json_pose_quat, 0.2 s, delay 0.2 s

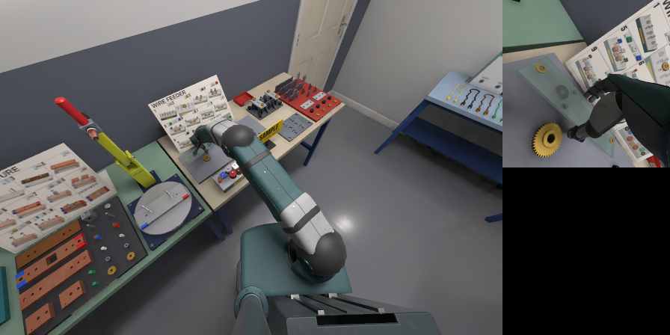R 644 444 40, 12 -11 -99, 65 76 -1, 71, tips 15 4 124, 21 89 125, 4 89 125. Base. Head -2 57. Camera 10 171 804, 54 -1 -84, -3 -100 0
{"arm": {"position": [0.644, 0.444, 0.040], "rotation": [0.076, 0.348, 0.934, -0.031], "gripper": 0.071, "thumb": [0.015, 0.004, 0.124], "index": [0.021, 0.089, 0.125], "middle": [0.004, 0.089, 0.125]}, "base": [0.000, 0.000, 0.000], "head": [-0.027, 1.000]}

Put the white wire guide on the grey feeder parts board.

{"arm": {"position": [0.644, 0.445, 0.056], "rotation": [0.076, 0.348, 0.934, -0.032], "gripper": 0.070, "index": [0.021, 0.090, 0.125]}}
